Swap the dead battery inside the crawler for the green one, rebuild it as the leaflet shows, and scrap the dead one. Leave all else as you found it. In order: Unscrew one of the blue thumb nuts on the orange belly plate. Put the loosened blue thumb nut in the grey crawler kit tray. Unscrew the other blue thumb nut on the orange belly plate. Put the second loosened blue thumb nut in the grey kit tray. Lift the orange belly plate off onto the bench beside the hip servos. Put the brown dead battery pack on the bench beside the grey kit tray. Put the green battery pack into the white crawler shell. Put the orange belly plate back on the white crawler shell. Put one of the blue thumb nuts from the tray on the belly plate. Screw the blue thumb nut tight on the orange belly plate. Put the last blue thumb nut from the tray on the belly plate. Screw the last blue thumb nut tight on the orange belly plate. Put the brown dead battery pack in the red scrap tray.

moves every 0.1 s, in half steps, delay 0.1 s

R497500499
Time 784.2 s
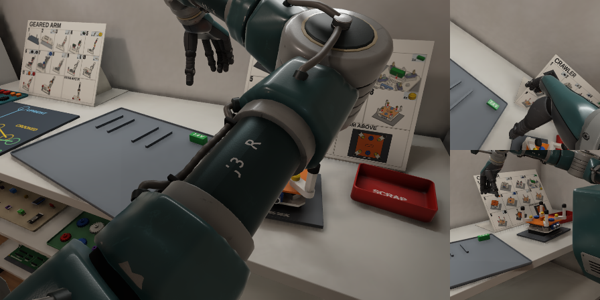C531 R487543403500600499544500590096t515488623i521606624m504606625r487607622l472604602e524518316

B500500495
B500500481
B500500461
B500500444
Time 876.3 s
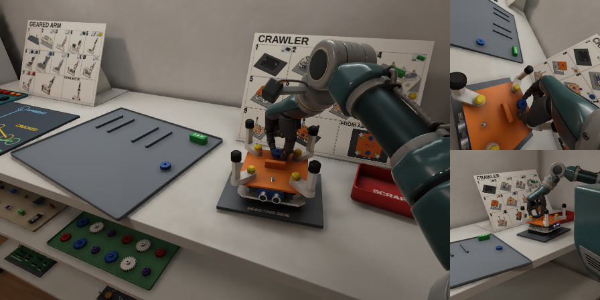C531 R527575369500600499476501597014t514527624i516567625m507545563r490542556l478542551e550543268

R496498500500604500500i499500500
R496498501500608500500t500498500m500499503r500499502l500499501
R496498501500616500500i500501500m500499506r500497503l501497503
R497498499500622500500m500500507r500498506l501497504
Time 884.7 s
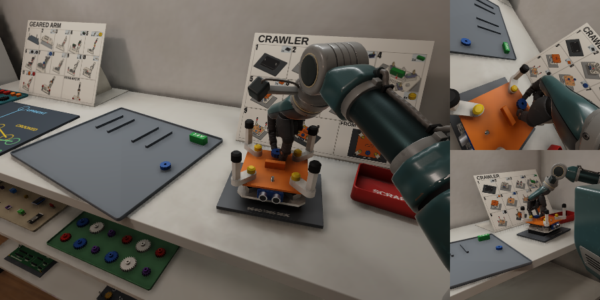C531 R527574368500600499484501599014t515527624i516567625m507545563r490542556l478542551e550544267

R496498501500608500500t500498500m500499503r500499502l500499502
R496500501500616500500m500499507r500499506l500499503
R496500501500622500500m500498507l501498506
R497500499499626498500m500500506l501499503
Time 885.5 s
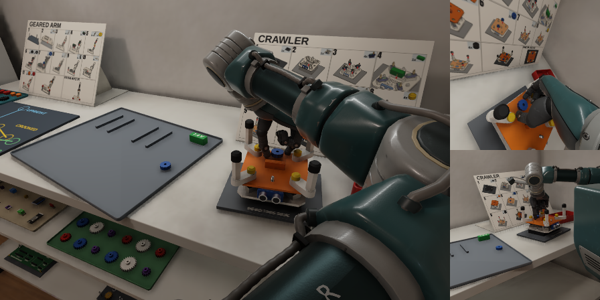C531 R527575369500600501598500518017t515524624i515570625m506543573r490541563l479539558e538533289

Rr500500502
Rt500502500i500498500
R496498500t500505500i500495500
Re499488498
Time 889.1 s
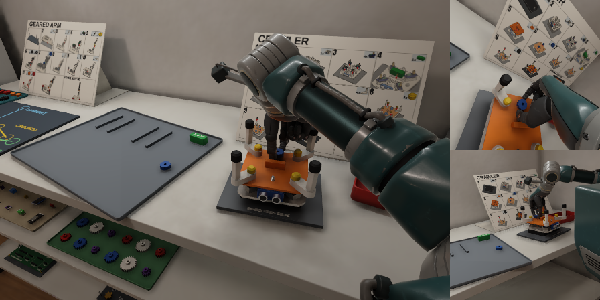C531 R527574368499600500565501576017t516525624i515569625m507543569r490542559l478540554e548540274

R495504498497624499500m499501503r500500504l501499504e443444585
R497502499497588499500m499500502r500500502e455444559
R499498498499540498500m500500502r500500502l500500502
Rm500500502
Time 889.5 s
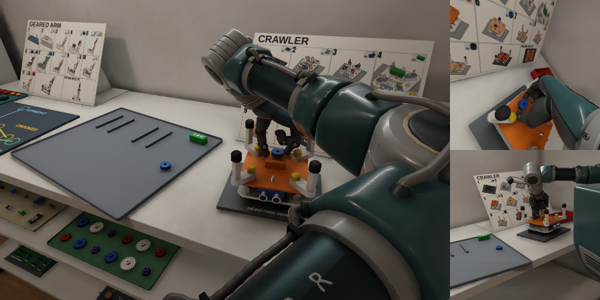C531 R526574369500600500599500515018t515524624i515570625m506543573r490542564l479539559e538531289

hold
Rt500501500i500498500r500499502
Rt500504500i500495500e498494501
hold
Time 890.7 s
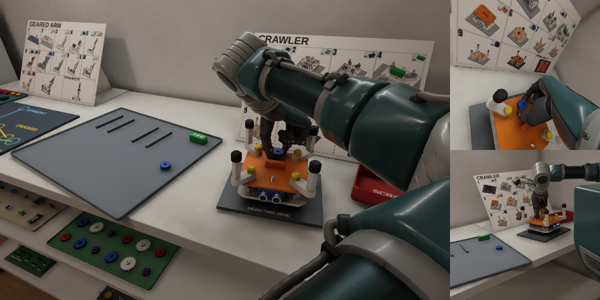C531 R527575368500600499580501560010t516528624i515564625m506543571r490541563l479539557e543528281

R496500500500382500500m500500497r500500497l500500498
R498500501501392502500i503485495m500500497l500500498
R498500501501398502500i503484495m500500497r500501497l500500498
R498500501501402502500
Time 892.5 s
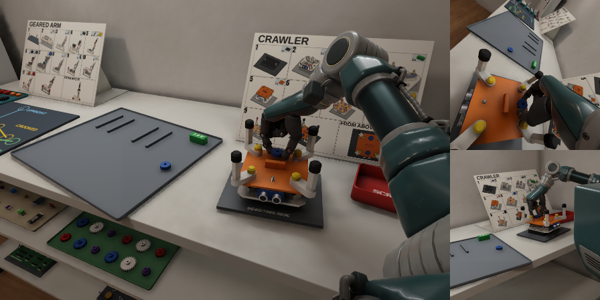C531 R527575369500600500421500562010t516529624i516564626m506545562r490542556l478541551e545547278

R497500499500530500500t500504499i500495499
R497498499500560500500t500499500i500501500
R498496501500586500500
R498496501500602500500t501498500i501501500
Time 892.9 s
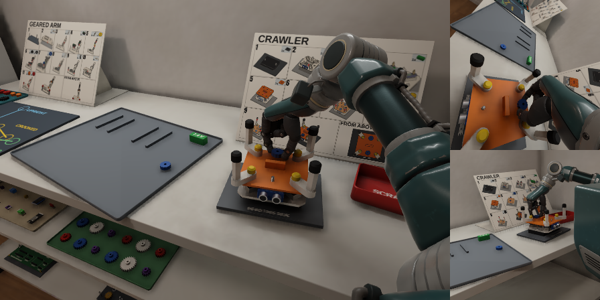C531 R527575368500600499436501577012t515528624i515565626m506545562r490542556l478541551e547547274

R496496500500602500500t501498500i500501500
R496496500500602500500t500496500i500503500
R496496500502604499500t500498500
R496498501502608499500
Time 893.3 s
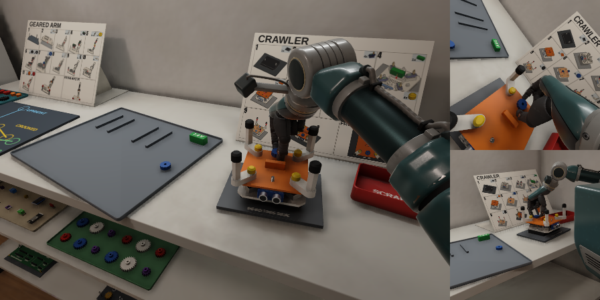C531 R527574368500600499502501600016t516526624i516568626m506545562r490542556l478541551e550542267

R496500501500616500500m500499505r500500503l500500503
R496500501500622500500t500499500m500498507r500499504l500499503
R496500500499626498500m500498508r500498507l501498506
R495504498497624499500m500500506e443464589
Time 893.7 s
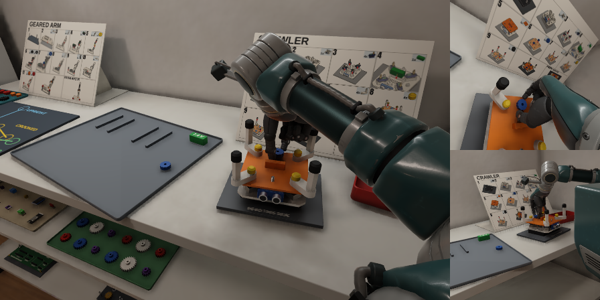C531 R527574368499600500573501568017t515524624i516570626m506543567r490542559l478541553e546538277

R495504498497588499500m500502504r500500504l500500503e453454562
R497498499499540498500m500501503r500500502l500500502
Rr500500502l500500502
hold
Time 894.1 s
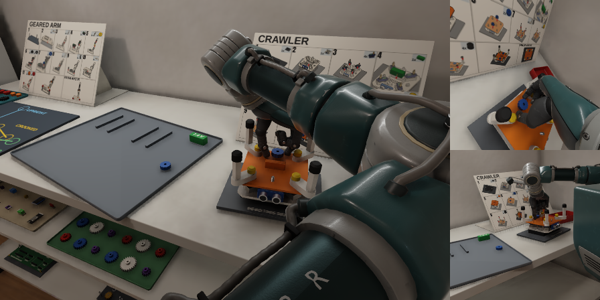C531 R527575368500600500599500514018t515524624i516570626m507544573r490541564l478540558e538531289

hold
R496500500r500500501
Rt500504500i500494499
R496500500e498492501
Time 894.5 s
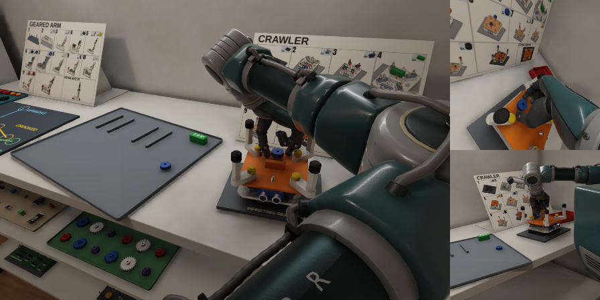C531 R527574368500600500599500514018t515524624i516570626m507543574r490540566l478539559e538531290

R496500501500498500500t500504500i500494500e498488501
R496498501500496500500t499504500i499501500e499486498
R496500501500490500500t500504499i500496499r500500499e503490492
R498500501500484500500t501509498i501490497m500500498r500500497l501500498e506492489
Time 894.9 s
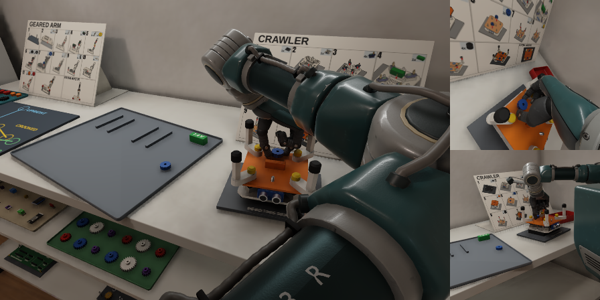C531 R527575368500600500599500515013t515527624i515566626m507543574r490540566l478539559e538529289

R498498501500464500500t502514496i503484495m500500497
R498500501500424500500m500500497r500500497l501500497
R498500501500390500500t501515496i502485496m500500497r500500497
R497498499500376500500m500500497l500500498
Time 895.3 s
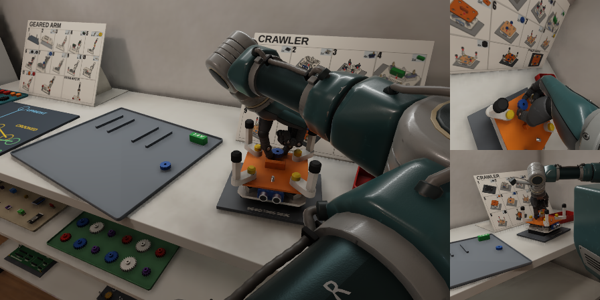C531 R527575369500600499591500542010t515528624i516564625m507543571r490540563l479539557e541529283

R496500501500378500500m500500497r500500497l500500498
R496500501500388500500m500500497r500500497l500500498
R498500501501396502500
R498500501501400502500i503485495m500500497r500501497l500501498
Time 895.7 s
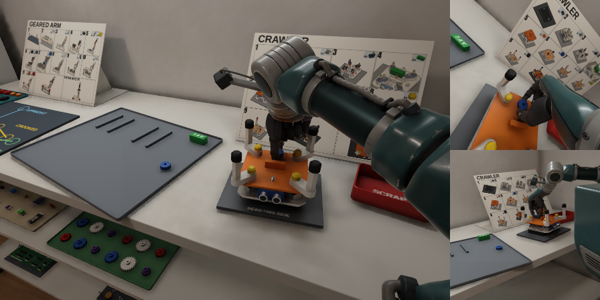C531 R527575369501600499529501596010t516529624i515564625m507544568r490540560l479540555e549535268

R498500501501402502500
R496500500500402500500
R496498500500398500500t499515496m500501498r499501499l500501498e481544549
R496498500501398502500e470542570
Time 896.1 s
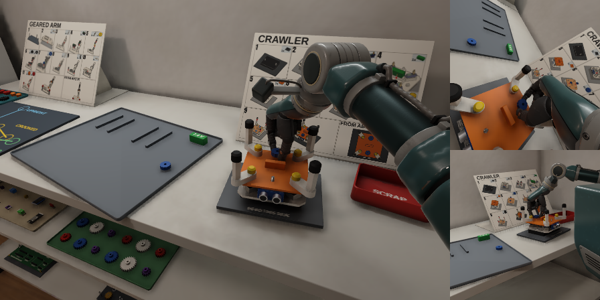C531 R527575369501600499453501588010t516528624i516564625m507544565r491541557l479541552e548544272

R496500500501428502500
R496500500500468500500m500501499r500501499
R497498497
hold
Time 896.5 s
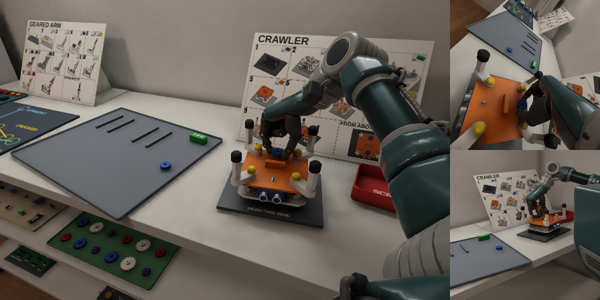C531 R527575369499600500422500562011t516528624i516563625m507545563r490542556l478541551e545547278

Rt500512497i501489497
R497498499500512500500t500505499i500495499
R498498501500526500500t500499500i500501500
R498498501499556498500t501499500
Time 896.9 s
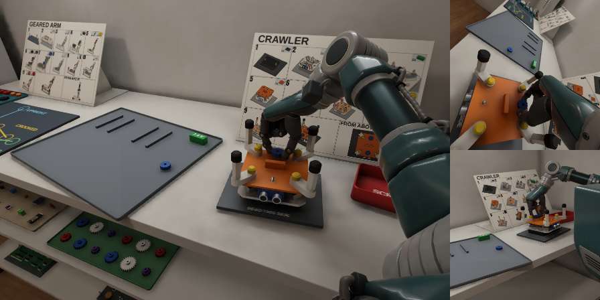C531 R526575369500600500425500566012t515528624i516564625m507545563r490542556l478541551e546547276

R498496501499584498500t501498500i501501500
R497494499500600500500t501498500i500502500
R497496499502602499500t500497500i500503500
R496498500502602499500
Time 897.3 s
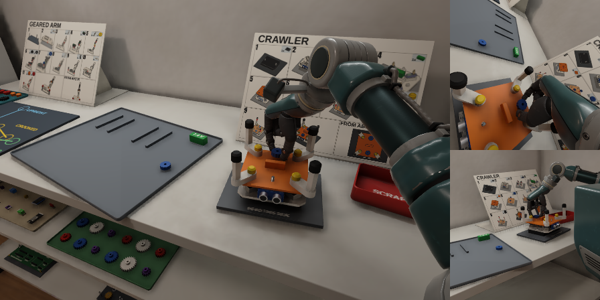C531 R527574369500600499465501594015t516526624i516566626m507545563r490542556l478541551e549545269

R496498500500606500500m500499502r500499502l500499501e496484512
R496498501501608502500i500501500m500498506l501498503
R496500501500614500500i499501500m500498507r500498506l500498505
R497500499499622498500m500499507e466474572
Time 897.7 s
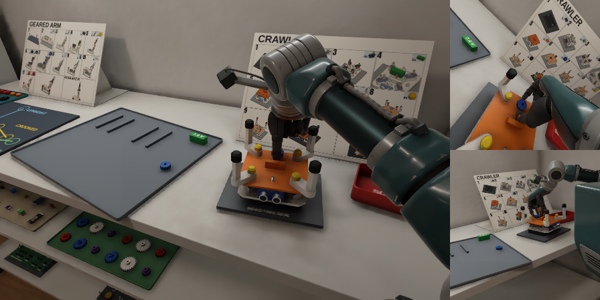C531 R527574368500600499537501593018t515523624i516569625m507544565r490542557l478540552e549541270

R497500499499626498500m499500506l500500502e454472585
R496504500499626498500m499500502r500500502l500501503e442448588
R496504500499592498500m500500502r500500502e450446565
R497500497499546498500t500501500m500501502r500500502l501500502
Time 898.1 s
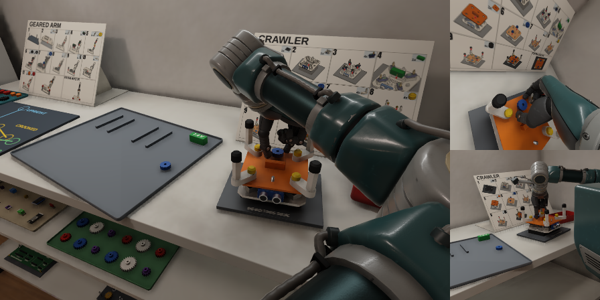C531 R527574369499600500594501533018t515523624i515569626m506543573r490540562l478539556e541534286

Rr500500502l501500501
R499498498r500500502l501500501
Rt500501500i500499500r500500502l500499501
R496500500498498501500t500505500i500495500
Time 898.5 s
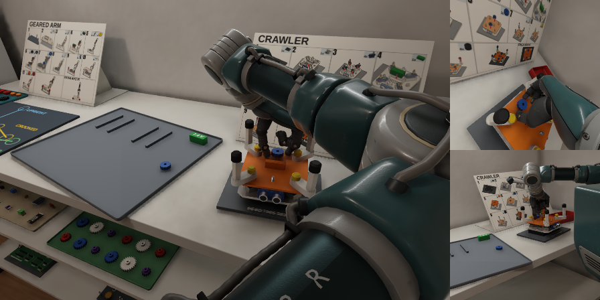C531 R527574368500600500599500513018t515524624i515569626m506544574r490540565l479540558e538530290

Re499488498
R497498499500496500500t500505500i500494500
R498498501499494498500t500502499i500497499e499480496
R498500501499488498500t500508498i501492498m500500498r500500498l501501499e503484490
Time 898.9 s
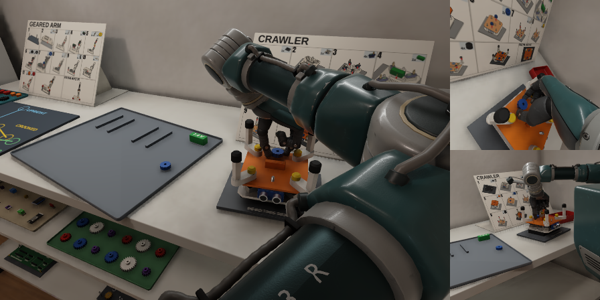C531 R527574368500600500599500515012t515528625i515566626m506544574r490540566l478539559e537528289

R497498499500480500500t501514496i502487496m500500497r500500497l501500497
R497498499501448502500t501516495i502486495
R498498501499408503500t501516495i503484495m500500497r500500497l501500497
R498500501500382500500i502485495m500500497r500500497
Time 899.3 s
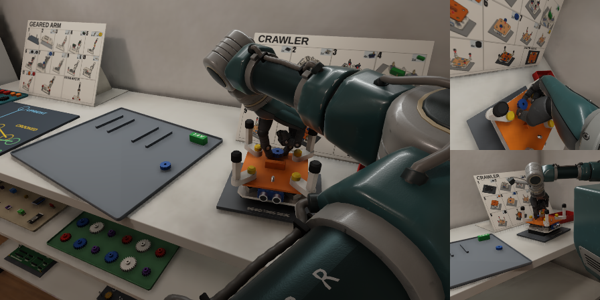C531 R527575368500600499591501541010t516529624i515564625m506544572r490540563l479539557e542528281

R496500501500376500500m500500497l501501498
R496498501500382500500t500515496m500500497r500500497l500500498
R496498501501390502500
R496498501503398501500m500500497r500501497l500500498
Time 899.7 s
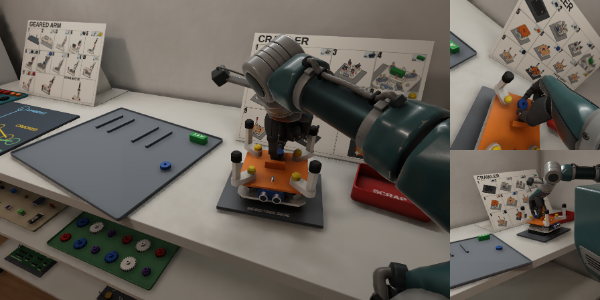C531 R527575368500600498540502592010t516529624i515564625m506544568r490540561l479540554e548533270

R498498501503402501500
R498498501501402502500m500500497l500501498
R496498501501400502500m500500497r499501498
R496498501500394500500e474548564
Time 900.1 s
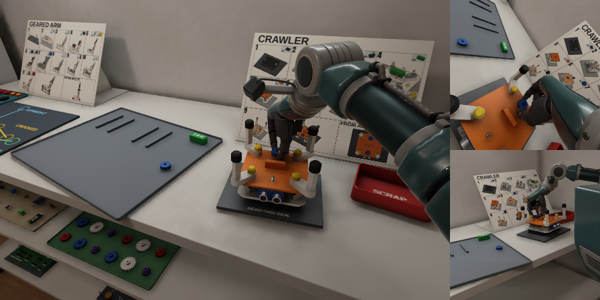C531 R527575369500600499471501596010t516529624i515564625m506544565r491541558l479540552e550540268

R496500500500406500500
R496500500499444503500m500501499r500502499l500501499
hold
hold
